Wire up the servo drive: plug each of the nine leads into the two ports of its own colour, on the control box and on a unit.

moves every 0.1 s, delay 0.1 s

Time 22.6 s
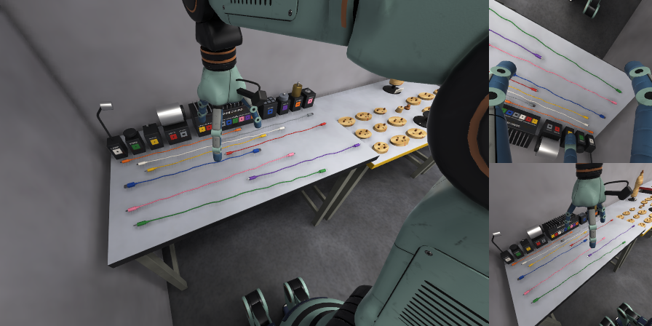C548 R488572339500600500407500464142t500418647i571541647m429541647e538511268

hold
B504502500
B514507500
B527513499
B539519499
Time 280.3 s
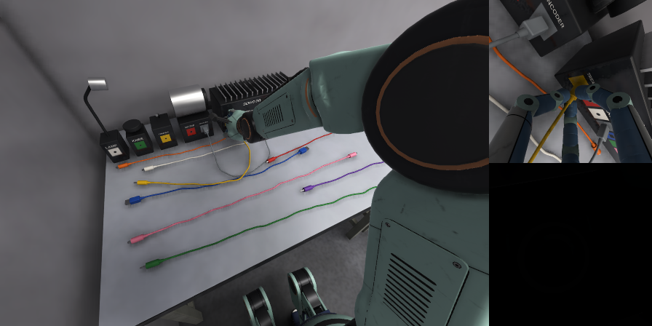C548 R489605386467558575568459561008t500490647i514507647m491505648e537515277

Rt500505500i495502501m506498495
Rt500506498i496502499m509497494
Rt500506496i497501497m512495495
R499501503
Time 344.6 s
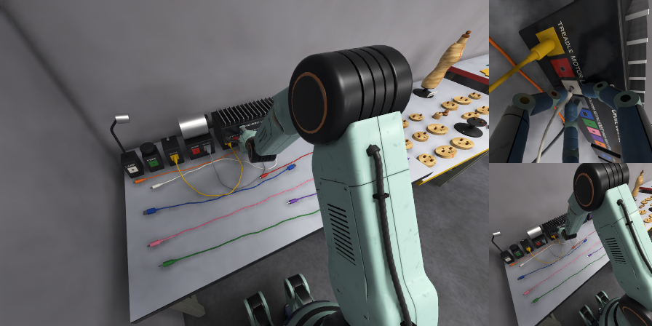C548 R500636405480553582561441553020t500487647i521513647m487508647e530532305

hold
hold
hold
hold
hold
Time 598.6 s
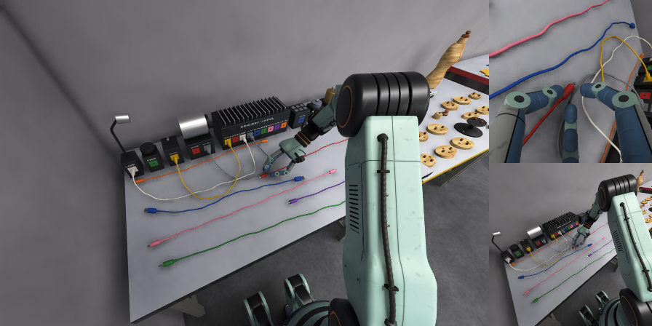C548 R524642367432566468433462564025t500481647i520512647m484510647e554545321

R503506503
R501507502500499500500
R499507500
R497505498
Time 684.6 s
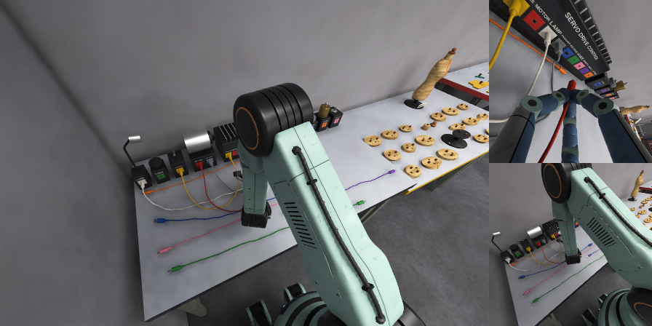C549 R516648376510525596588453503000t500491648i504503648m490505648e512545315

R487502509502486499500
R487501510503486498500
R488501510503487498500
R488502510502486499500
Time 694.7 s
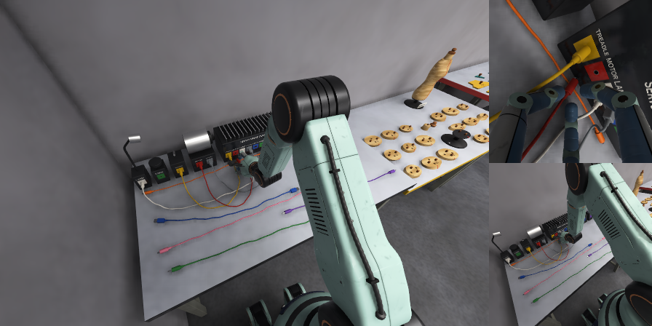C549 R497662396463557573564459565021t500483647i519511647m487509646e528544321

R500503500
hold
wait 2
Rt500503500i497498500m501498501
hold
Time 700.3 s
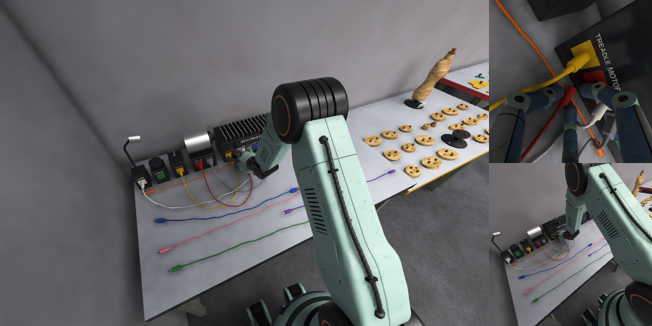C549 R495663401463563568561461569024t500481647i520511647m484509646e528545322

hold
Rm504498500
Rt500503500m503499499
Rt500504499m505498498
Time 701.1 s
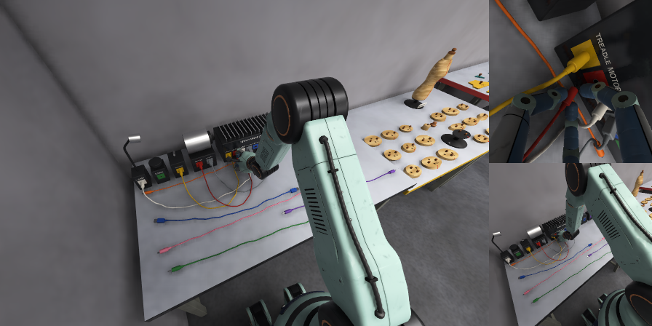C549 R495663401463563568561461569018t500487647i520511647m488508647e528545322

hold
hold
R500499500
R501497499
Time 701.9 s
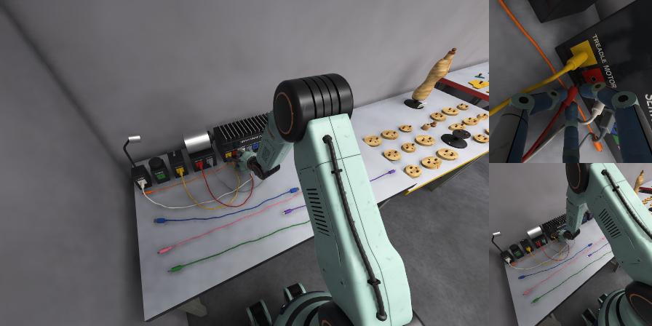C549 R496661398463563568561461569017t500486646i520511647m489508646e528543320

R504495487
R504498486
R504500485499499499500
R505500484499498499500
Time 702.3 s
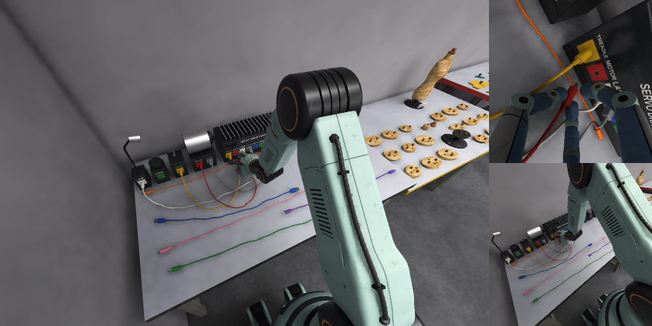C549 R498660392463563568561461569017t500486646i520511647m490508646e529540318

R505500484499498500500
R505500484499498500500
R504500485
R504501485500498499500
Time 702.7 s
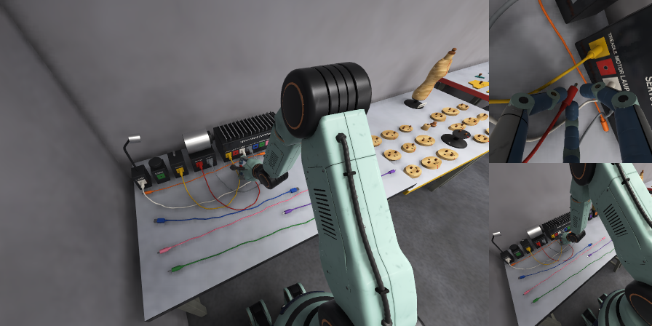C549 R500660385461564566558462572017t500486646i520511647m490508646e530537316

R505501486499498499500
R506500487499498500500
R506500486499498500500
R506501486499498500500
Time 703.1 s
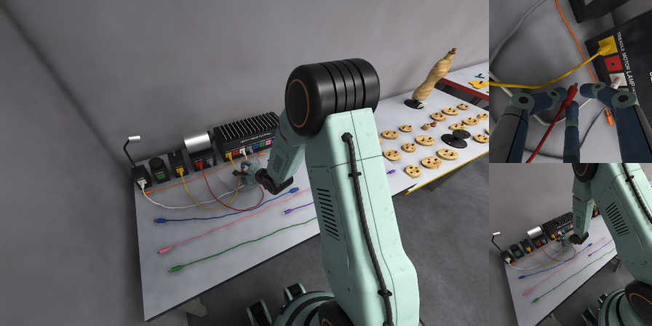C549 R502660379460565564556462574017t500486646i520511647m490508646e532536315

R505501486
R505501487500499500500
R503503492500499500500
R501507496
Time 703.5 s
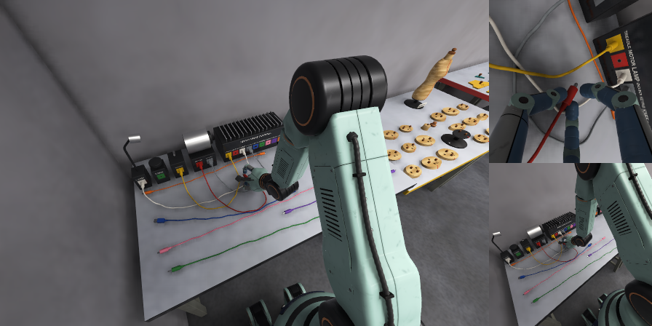C549 R504660373458565563554462575017t500486646i520511647m490508646e533535314

R500506499
R499503501
R499502501
R500501501
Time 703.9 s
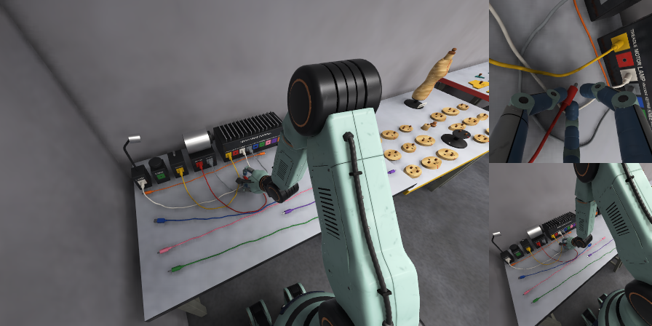C549 R504662373458565563554462575017t500486646i520511647m490508646e533536315

hold
hold
R501500497
R502500495
R502500495
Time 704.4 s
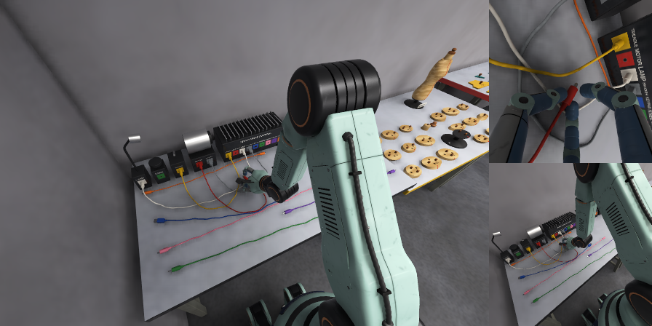C549 R504662372458565563554462575017t500486646i520511647m490508646e533536315

R502501494
hold
R500502498
R500502499
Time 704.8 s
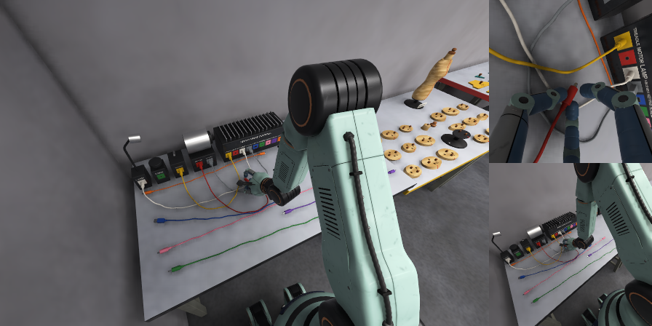C549 R505663370458565563554462575017t500486646i520511647m490508646e533536315

hold
hold
Rt500497500i498499500m496502500
Rt500496500m493504500
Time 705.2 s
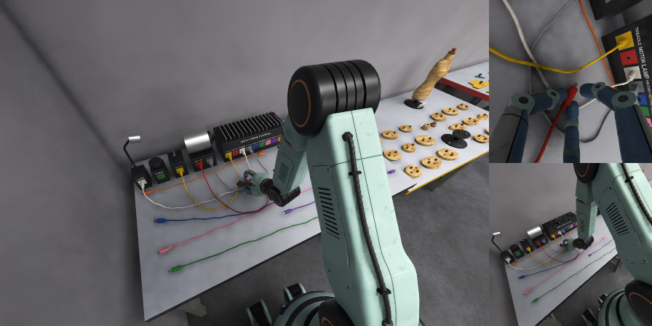C549 R505663370458565563554462575017t500486646i520511647m490508646e533536316

Rt500495500m491505500
Rt500498500
Rt500500501m499499500
Rm502497501
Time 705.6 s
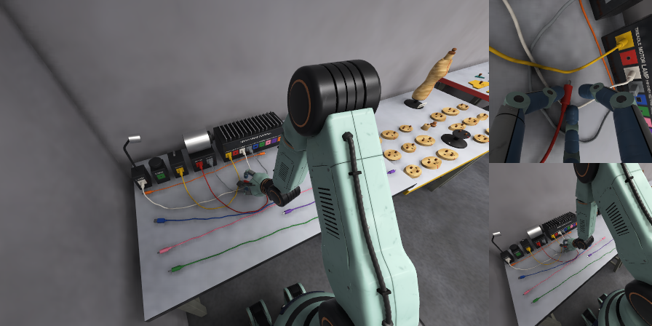C549 R505663370458565563554462575025t500482646i518510647m483513646e533536316

Rm503496501
hold
hold
hold
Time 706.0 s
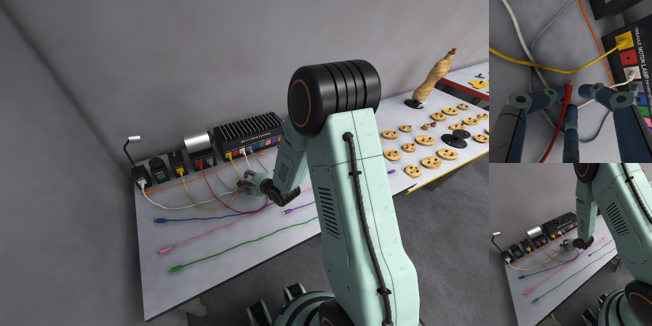C549 R505663370458565563554462575022t500482647i518510647m484510647e533536316

R500500500500499500500
R500499499500497500500
R501499499501494501500
R503499499502492502500
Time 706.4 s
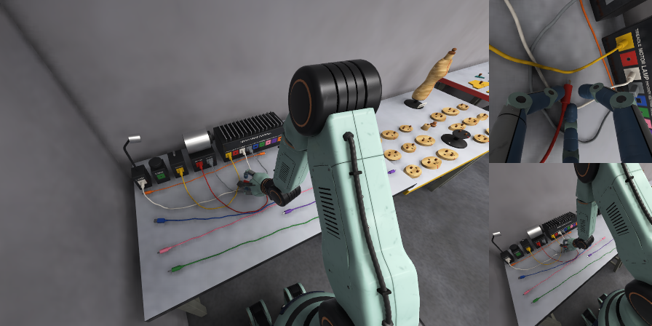C549 R505663370457565562553462576021t500483647i518510647m485509647e533536316

R504499499502490502500
R504499499502488502500
R505500498502487502500
R506500498502487503500
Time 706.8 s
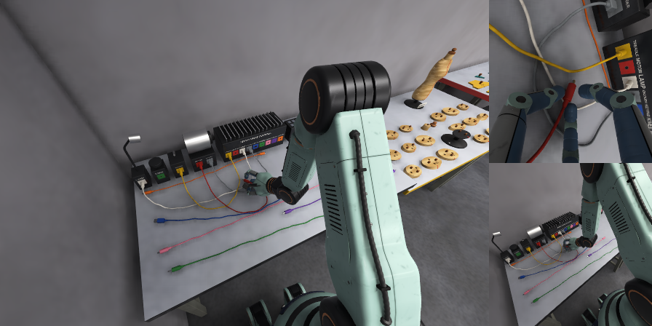C549 R506662369446562557542461582021t500483647i518510647m485509647e539538318

R506501499502488503500
R505502499502488503500
R504502499502489502500
R504502499501492501500
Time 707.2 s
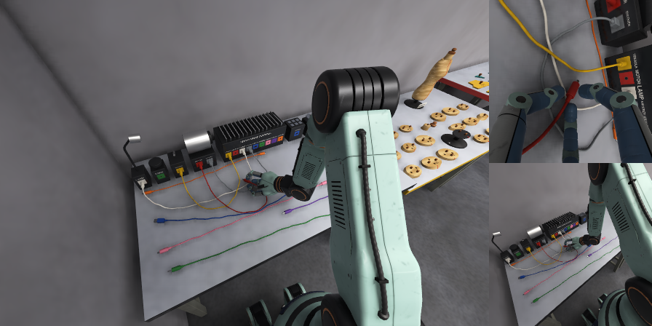C549 R508663368434558548527460587021t500483647i518510647m485509647e545541322

R502501499501495501500
R500500499500497501500
hold
R501500500500499500500
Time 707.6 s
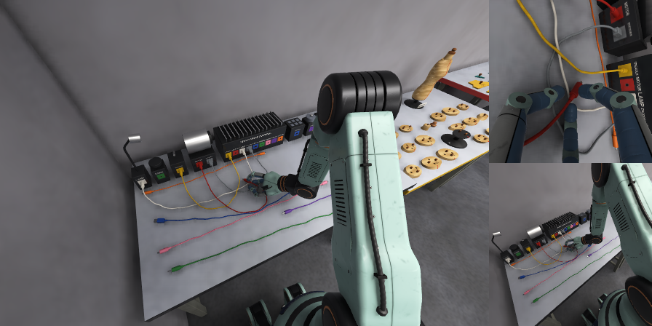C549 R509663368429557542520459589021t500483647i518510647m485509647e548543323

hold
hold
hold
hold
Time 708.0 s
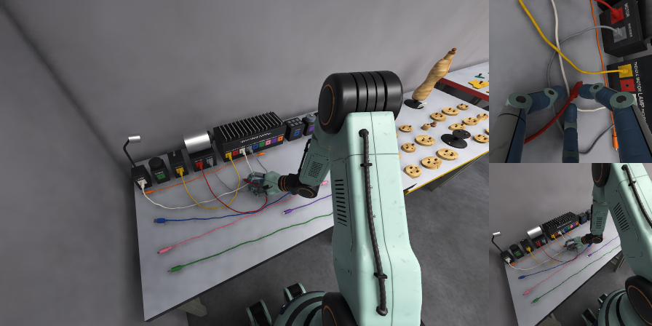C549 R509663368429556542519459589021t500483647i518510647m485509647e548543323

Rt500504500i497498500m503498500
hold
hold
hold
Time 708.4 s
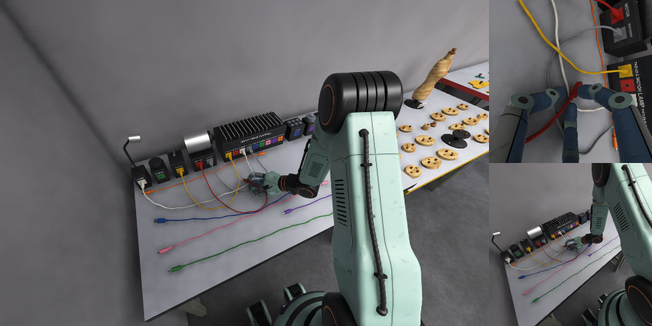C549 R509663368429557542519459589017t500485647i516509647m487508647e548543323

hold
hold
hold
hold
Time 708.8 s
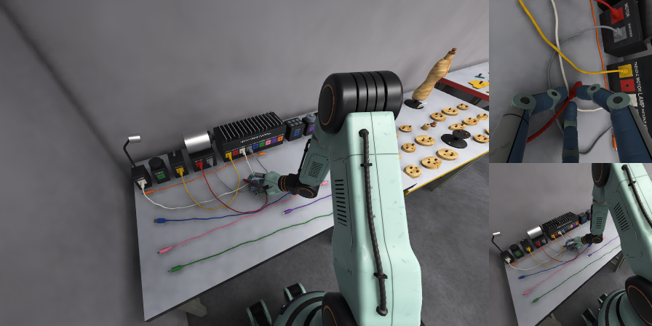C549 R509663368429557542519459589014t500487647i515508647m488507647e548543323

hold
R499501500500501500500
hold
R499501501499502499500
R499501502499504498500
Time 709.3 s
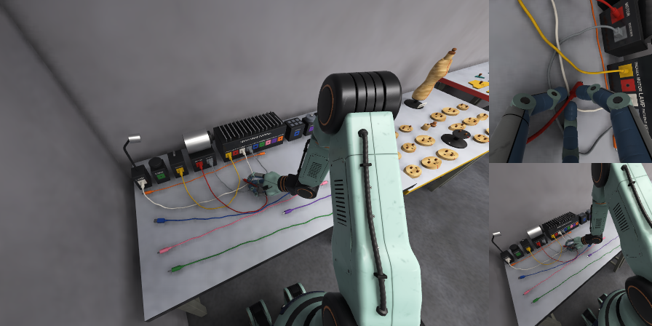C549 R509663368429557542520459589014t500487647i515508647m488507647e548543323

R499501502499504498500
R499502502499503498500
R499501502499502499500
R499500501500501499500
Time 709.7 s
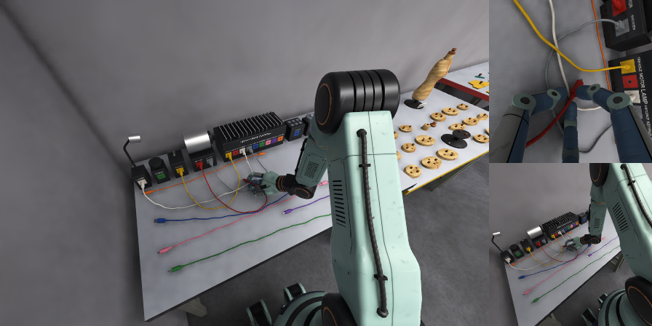C549 R509664369433559545523460588014t500487647i515508647m488507647e546542322

R499500500500501499500
hold
hold
hold
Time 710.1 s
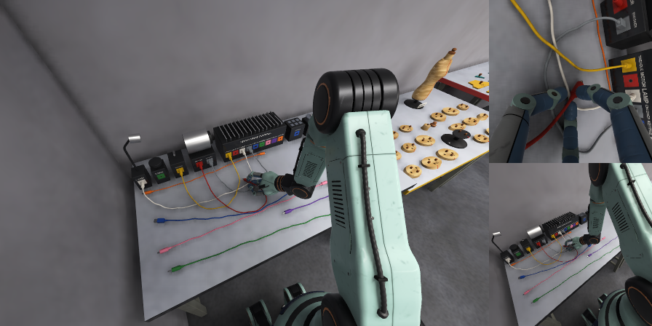C549 R508664369434560545524460588014t500487647i515508647m488507647e545541322

hold
hold
Rt500505500i492496500m505497500
hold
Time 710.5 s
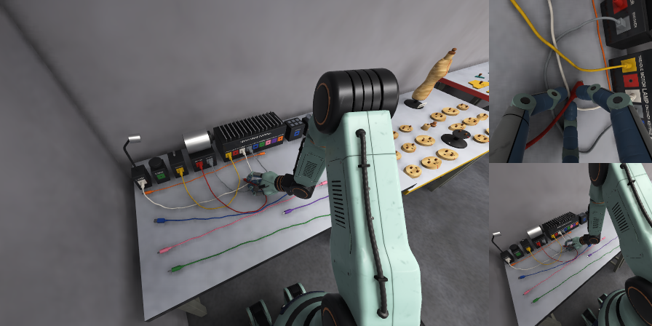C549 R508664369434560545524460588014t500487647i515508647m488507647e545541322

hold
hold
Ri495497498
Ri495496498
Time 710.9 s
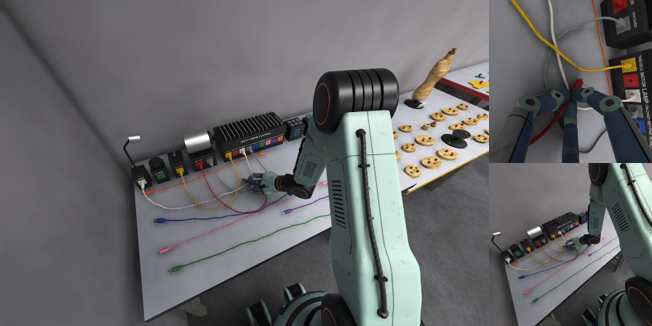C549 R508664369434560545524460588004t500491647i508505647m491505648e545541322

Ri494496497
Ri494495497
Ri494496496
Rm504498497
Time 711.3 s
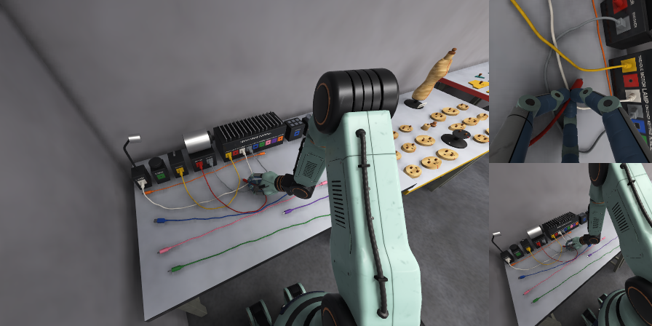C549 R508664369434560545524460588003t500490647i507504647m491505648e545541322

Rt500503498i494497495m506498496
Rt500504498m509497496
Rt500506497i495498496m510497495
Rt500507497m512496494
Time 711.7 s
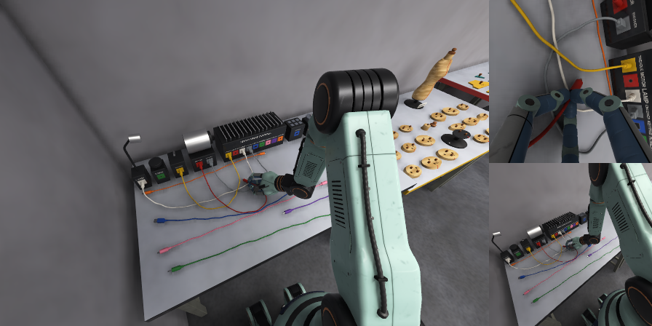C549 R508664369434560545524460588002t500491647i506503646m491505647e545541322

Rt500508497i496499499m514495494
R500499500i496499500m515495493
R500497500t500509496i497499501m517493492
R501494500500500501500t500509495m518493491
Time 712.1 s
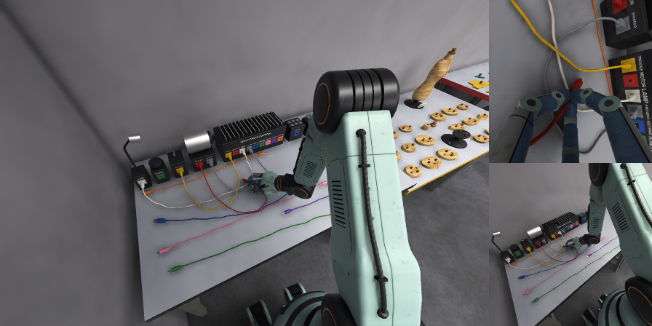C549 R508664369434560545524460588002t500491647i506504646m491505648e545541322

R501492500501500502500
R501491500503500503500
R502491500504500505500
R502492500503500506500
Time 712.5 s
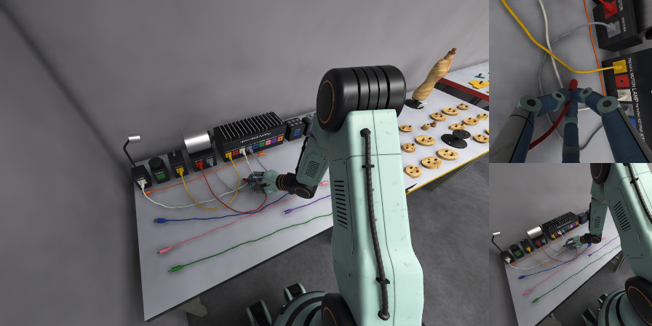C549 R509660369432556547526458587001t500492647i507504648m492505648e546540321

R502494499503500505500
R501496499502500503500
R501497500501500502500
R500499500501500501500
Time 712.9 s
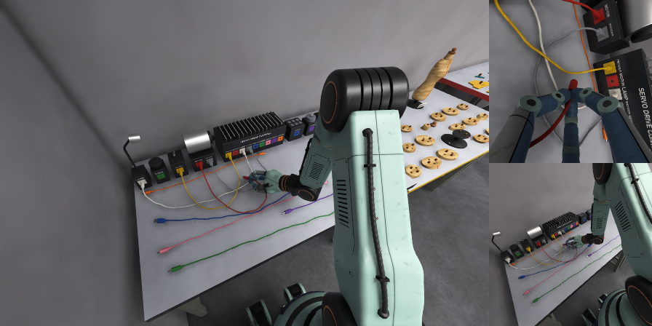C549 R509657369429550549528457586001t500492647i507504648m493505648e548541321

hold
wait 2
R500499501500501500500
R499497502501502501500
R498495502503504502500
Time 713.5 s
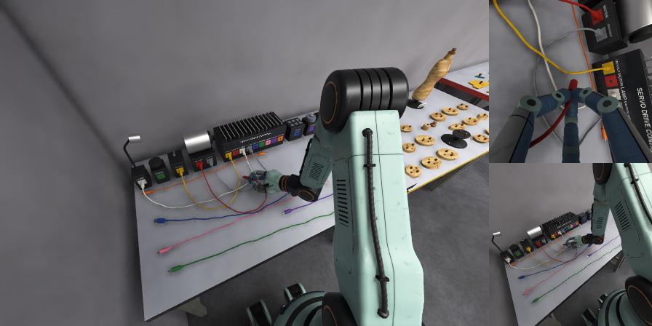C549 R509657369429550550529456585001t500492647i507504648m493505648e548541321

R498495503504507502500
R497493507505509503500
R496493509505510503500
R496494510506510503500
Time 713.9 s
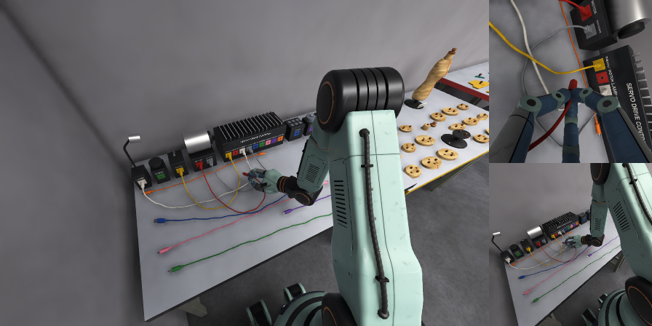C549 R508654371432544559539453580001t500492647i507504648m493505648e546541321

R495496510506510504500
R495498511506511504500
R494499511506511503500
R492500512506511503500
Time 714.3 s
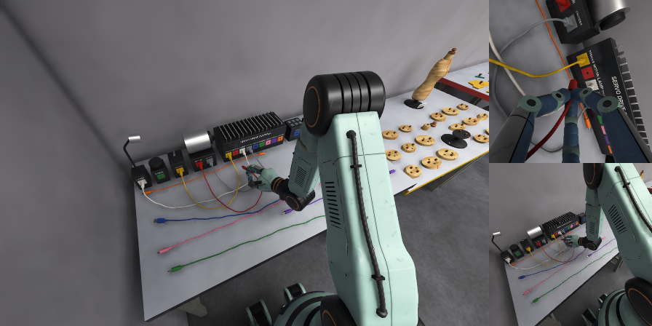C549 R507652376441535572553449568001t500492647i507504648m493505648e541544323

R490501513506511504500
R489502514506511504500
R488503514506511504500
R488504513506510503500
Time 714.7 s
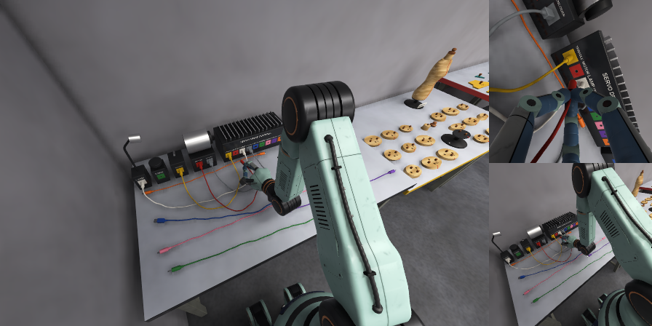C549 R503652382452526584565447554001t500492647i507504648m493505648e532549325

R489504513505509503500
R492506513503505502500
R494508513
R495507512
